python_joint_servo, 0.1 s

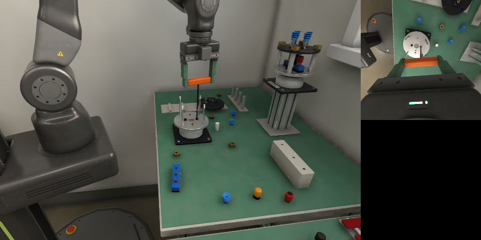R joints 0 24 98 0 58 -85, 471 -67 1025, 0 0 -100, 100 -10 0, 84. Torso joints 490. Base. Camera 119 -612 1259, 40 76 -51, 88 -47 -1
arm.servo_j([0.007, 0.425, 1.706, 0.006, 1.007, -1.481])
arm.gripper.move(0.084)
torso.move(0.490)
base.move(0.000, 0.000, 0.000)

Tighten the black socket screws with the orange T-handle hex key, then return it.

arm.servo_j([0.006, 0.428, 1.710, 0.005, 1.001, -1.471])
arm.gripper.move(0.074)
